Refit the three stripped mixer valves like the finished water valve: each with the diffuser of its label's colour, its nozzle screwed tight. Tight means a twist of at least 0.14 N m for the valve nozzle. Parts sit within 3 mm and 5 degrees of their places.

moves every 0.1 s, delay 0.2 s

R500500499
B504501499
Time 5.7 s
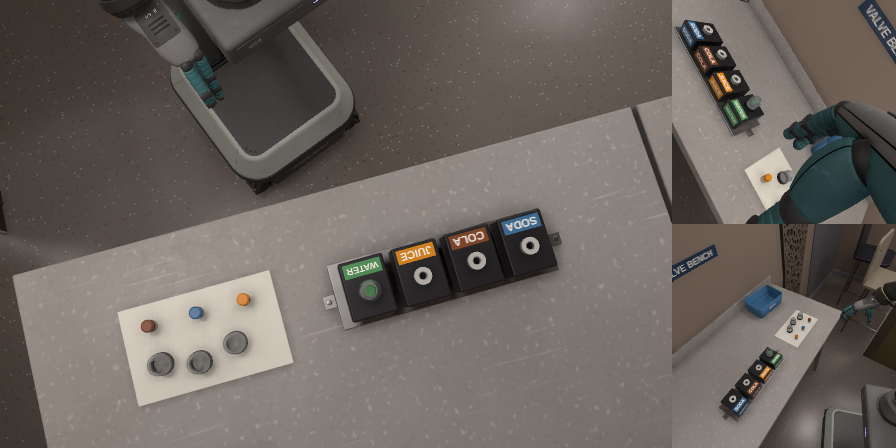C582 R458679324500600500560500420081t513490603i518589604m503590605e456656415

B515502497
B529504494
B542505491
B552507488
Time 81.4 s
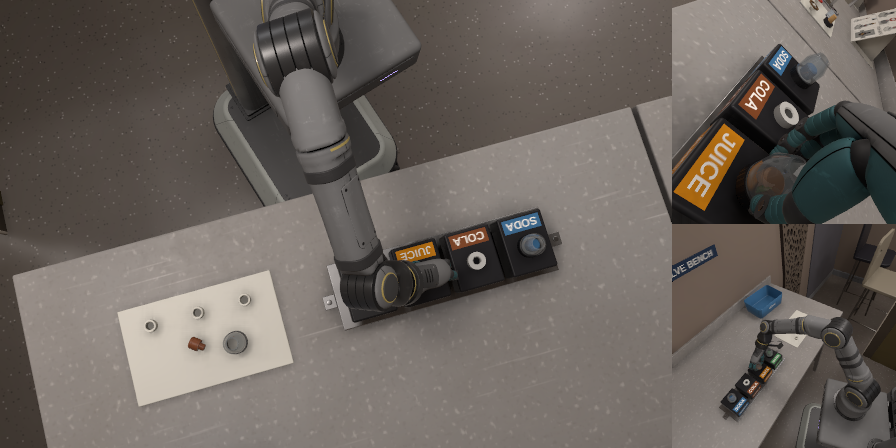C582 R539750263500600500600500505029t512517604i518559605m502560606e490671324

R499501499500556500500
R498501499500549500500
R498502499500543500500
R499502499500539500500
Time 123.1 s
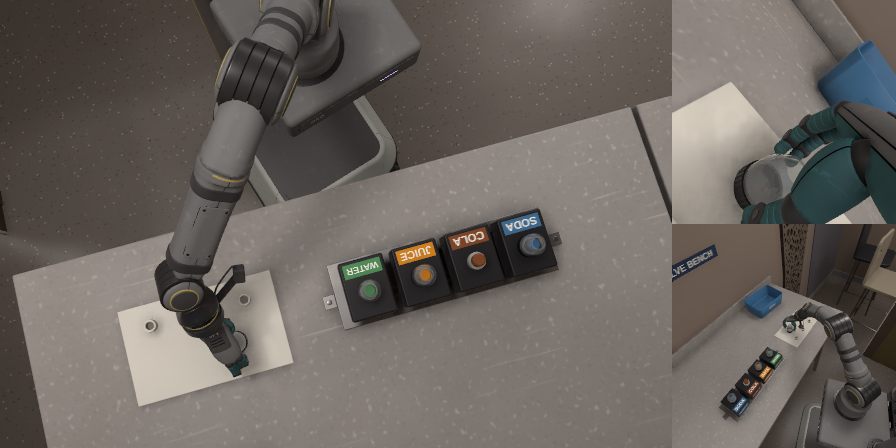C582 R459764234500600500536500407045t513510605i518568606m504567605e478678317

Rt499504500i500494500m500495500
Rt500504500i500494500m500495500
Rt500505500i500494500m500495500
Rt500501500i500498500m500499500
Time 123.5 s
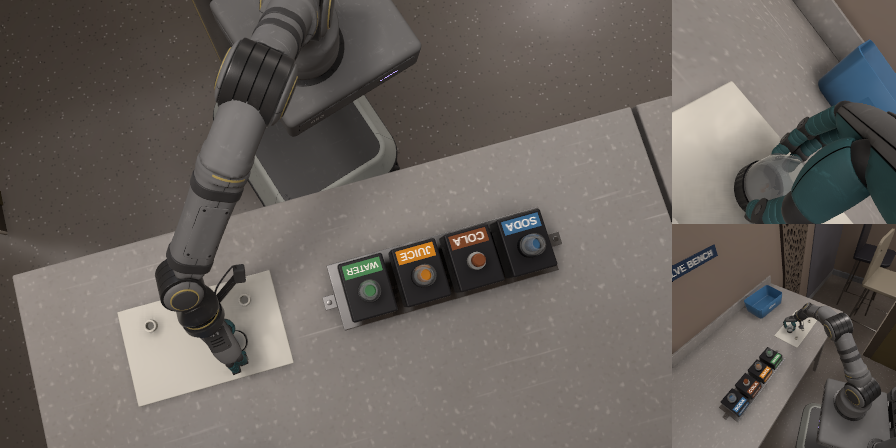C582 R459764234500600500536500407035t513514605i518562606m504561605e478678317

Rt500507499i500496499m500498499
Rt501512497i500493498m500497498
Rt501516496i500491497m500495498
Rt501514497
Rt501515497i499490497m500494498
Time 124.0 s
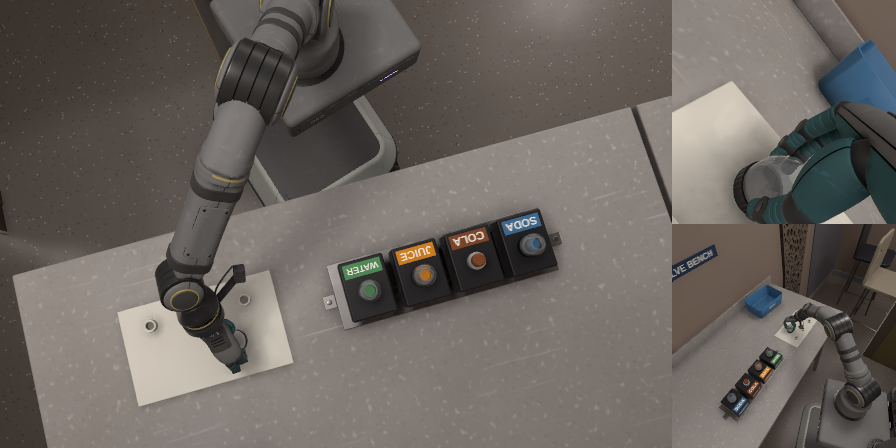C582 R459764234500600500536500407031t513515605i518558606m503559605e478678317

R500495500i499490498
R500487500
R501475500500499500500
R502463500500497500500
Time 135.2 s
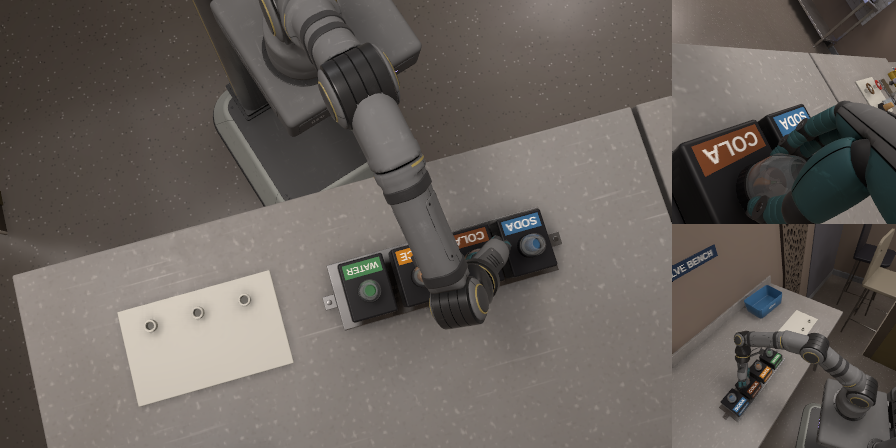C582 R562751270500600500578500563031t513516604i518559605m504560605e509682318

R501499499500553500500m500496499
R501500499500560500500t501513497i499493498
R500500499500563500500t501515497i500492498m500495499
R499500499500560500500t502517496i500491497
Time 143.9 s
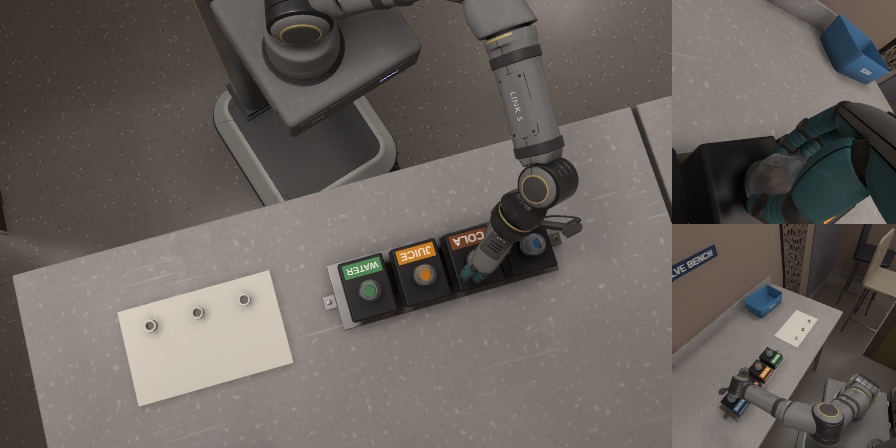C582 R563751268502600499439500421032t515516604i518560605m503561606e545690363

Rt501497500i500502500m500502500
Rt500492500i500509500m500510499
Rt498488500i500513500m500514499
Rt498484500i500517500m500516499
Rt498489500
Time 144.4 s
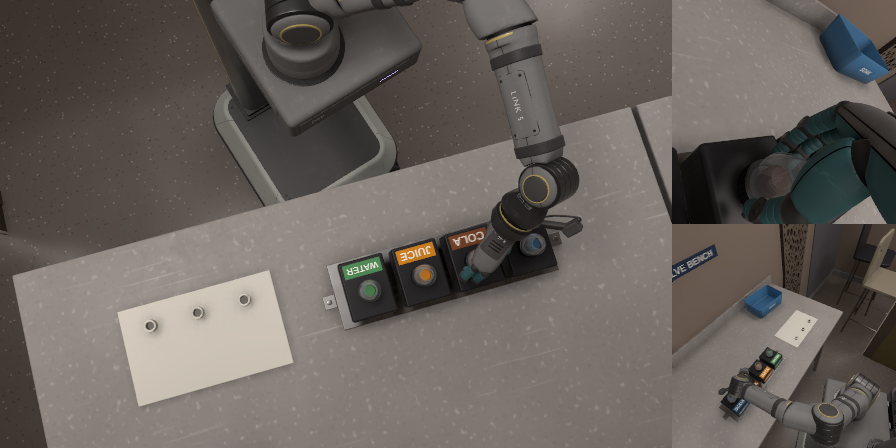C582 R563751269502600499439500421043t515511604i518566606m503567606e545690363

hold
hold
hold
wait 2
R499499499
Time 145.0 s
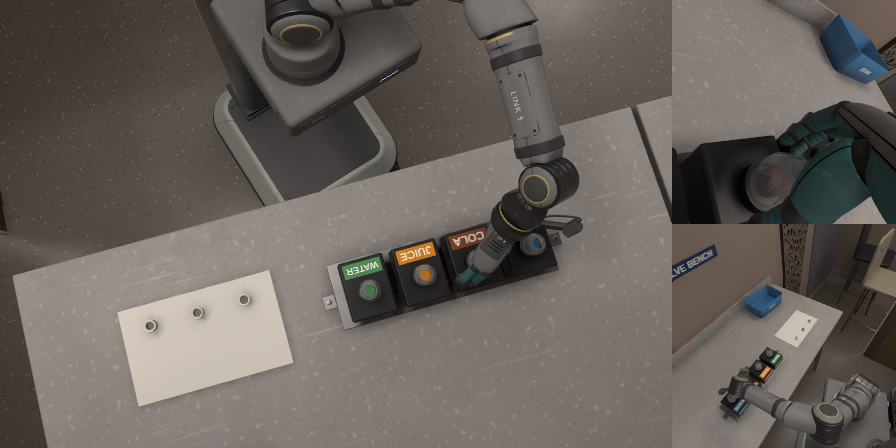C582 R563751269502600499439500421070t513498604i518580606m503580605e545690363

R499496499
R499488499
R500479499
R500469499
R498461502
R495453507
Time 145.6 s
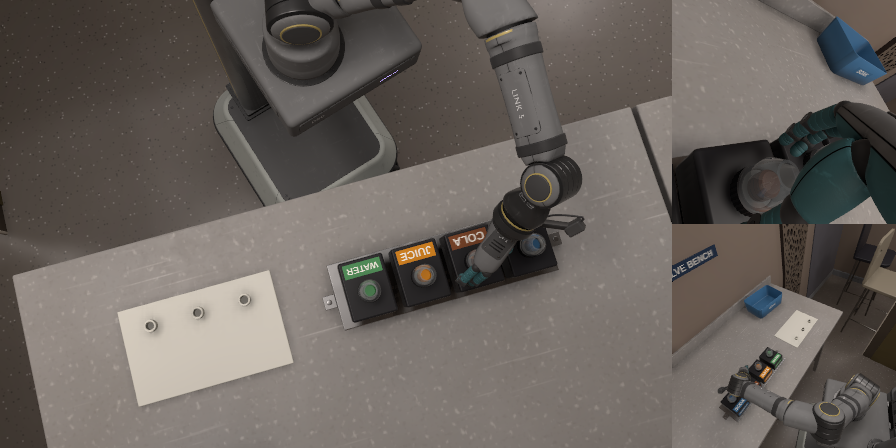C582 R563747268502600499439500421070t513498604i518580606m503580605e545688363

R491450514
R486452521
R483459526e483480525
R483466526
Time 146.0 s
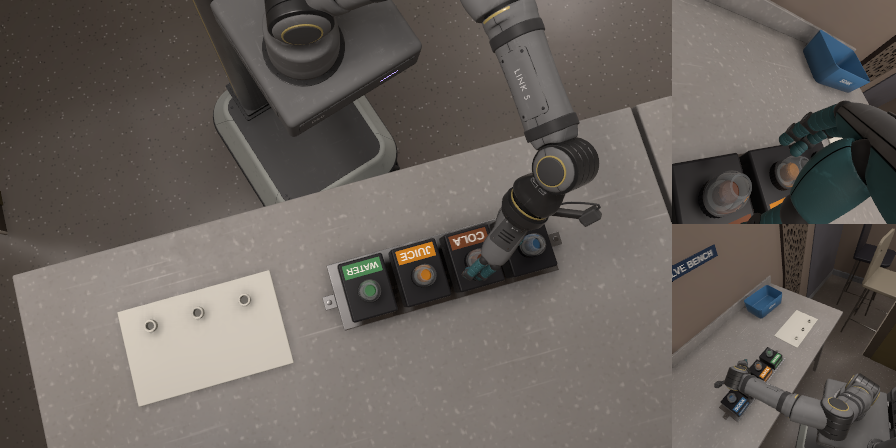C582 R561731271502600499439500421070t513498604i518580606m503580605e540682365

R486474522
R489480516
R493487511
R496494505
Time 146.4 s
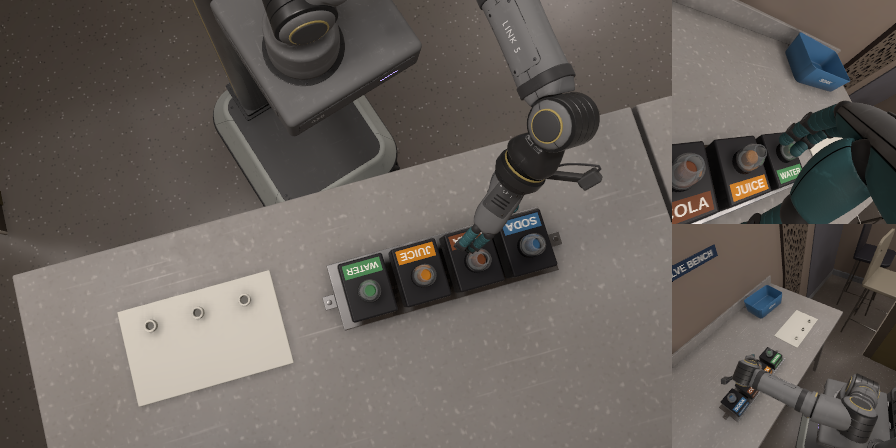C582 R555717281502600498439500421070t513498604i518580606m503580605e534675374

hold
R499500499
hold
hold
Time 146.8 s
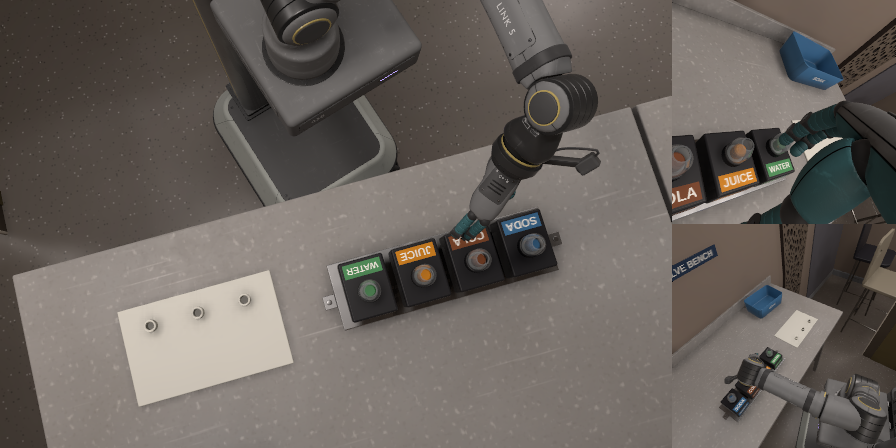C582 R554714284502600499439500421070t513498604i518580606m503580605e532673377

hold
hold
hold
hold
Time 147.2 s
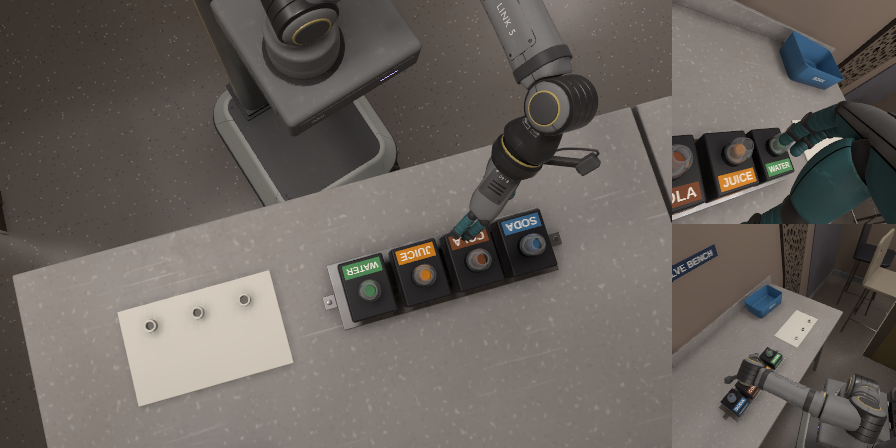C582 R554714284502600499439500421070t513498604i518580606m503580605e532673376

hold
hold
hold
hold
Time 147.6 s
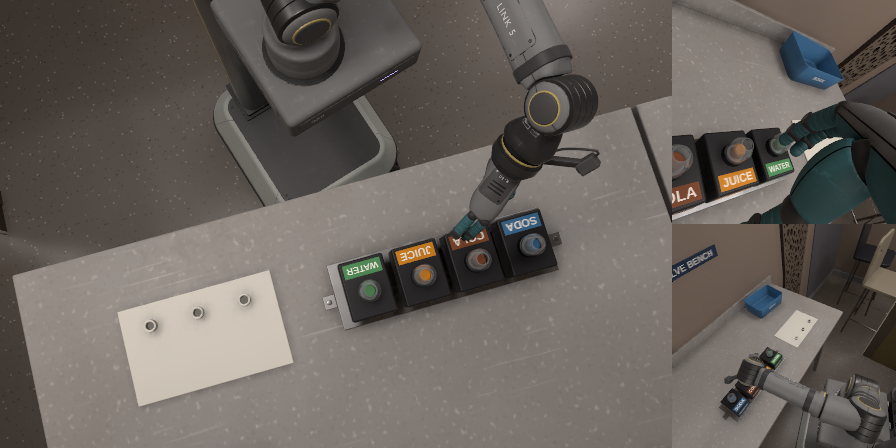C582 R554714284502600499439500421070t513498604i518580606m503580605e532673376

done
